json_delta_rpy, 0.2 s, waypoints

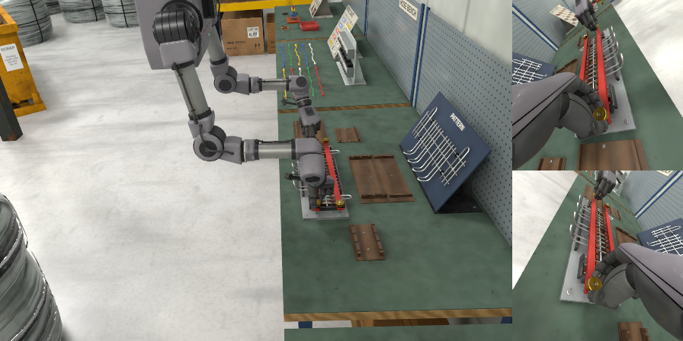R 426 -214 65, -1 -1 -100, 34 94 -1, 22, tips 15 29 124, 22 67 125, 5 65 126, -11 40 61, -27 38 56. L 417 252 64, 0 1 -100, -34 94 1, 22, tips 15 -28 124, 22 -65 125, 5 -65 125, -11 -40 61, -27 -38 56. Base. Camera 341 -1437 955, -8 85 -52, 100 5 -7

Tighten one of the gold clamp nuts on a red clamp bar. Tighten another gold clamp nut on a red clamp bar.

{"right": {"position": {"x": 0.1, "y": 0.0, "z": 0.1}, "rotation": {"roll": 0.3, "pitch": -0.7, "yaw": -26.0}, "grip": 0.08, "thumb": {"thumb_x": 1.7, "thumb_y": 13.0, "thumb_z": -3.4}, "index": {"index_x": 0.0, "index_y": -5.0, "index_z": -1.0}, "middle": {"middle_x": 0.0, "middle_y": -8.1, "middle_z": -2.6}, "ring": {"ring_x": 0.0, "ring_y": 0.0, "ring_z": -1.6}, "little": {"little_x": 0.0, "little_y": 0.0, "little_z": -0.9}}, "left": {"position": {"x": 0.3, "y": -0.8, "z": 0.5}, "rotation": {"roll": -0.4, "pitch": 0.3, "yaw": -25.9}, "grip": 0.08, "thumb": {"thumb_x": 1.1, "thumb_y": -13.8, "thumb_z": -3.8}, "index": {"index_x": -0.9, "index_y": 6.6, "index_z": -1.7}, "middle": {"middle_x": 0.0, "middle_y": 7.0, "middle_z": -2.5}, "ring": {"ring_x": 0.0, "ring_y": 0.0, "ring_z": -1.6}, "little": {"little_x": 0.0, "little_y": 0.0, "little_z": -0.9}}}
